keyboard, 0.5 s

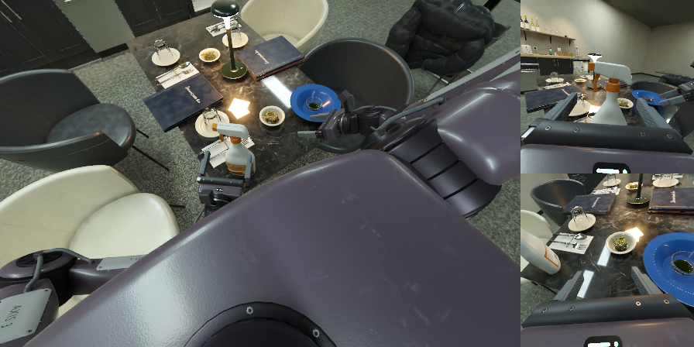R 173 526 427, -69 60 42, 57 8 82, 88. L -91 449 252, 10 0 100, 100 0 -10, 110. Camera 655, 0 91 41, 100 0 0

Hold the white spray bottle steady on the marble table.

R> a56 f3 s67 i4 q11 j5
